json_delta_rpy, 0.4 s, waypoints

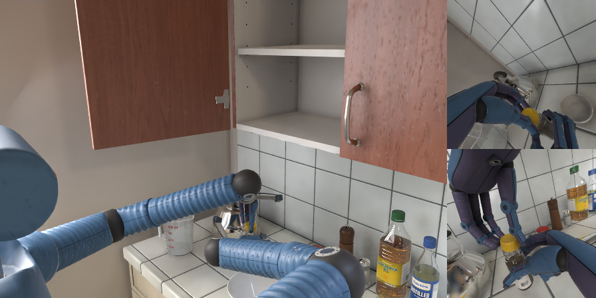R 795 354 89, 56 70 -45, 80 -60 6, 46, tips 15 12 145, 23 72 142, 6 73 143, -10 36 58. L 796 342 157, 9 10 -99, -61 -78 -14, 36, tips 15 -15 145, 23 -67 143, 6 -67 142, -10 -61 137. Camera -31 -595 783, 59 76 -27, 79 -62 -3

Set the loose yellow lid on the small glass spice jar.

{"right": {"position": {"x": -0.3, "y": 0.2, "z": 0.4}, "rotation": {"roll": -0.1, "pitch": 0.0, "yaw": -0.1}, "grip": 0.27, "thumb": {"thumb_x": 0.0, "thumb_y": 8.0, "thumb_z": 0.0}, "index": {"index_x": -0.3, "index_y": -6.5, "index_z": -1.4}, "middle": {"middle_x": 0.0, "middle_y": -7.0, "middle_z": -2.0}, "ring": {"ring_x": 0.5, "ring_y": -0.6, "ring_z": 0.0}}, "left": {"position": {"x": 4.0, "y": 5.8, "z": -4.3}, "rotation": {"roll": -2.8, "pitch": 2.0, "yaw": -0.1}, "grip": 0.19, "thumb": {"thumb_x": 1.2, "thumb_y": -12.4, "thumb_z": 0.8}, "index": {"index_x": -1.2, "index_y": 9.1, "index_z": -2.4}, "middle": {"middle_x": 0.0, "middle_y": 4.0, "middle_z": -1.3}, "ring": {"ring_x": 0.0, "ring_y": -0.8, "ring_z": 0.1}}}
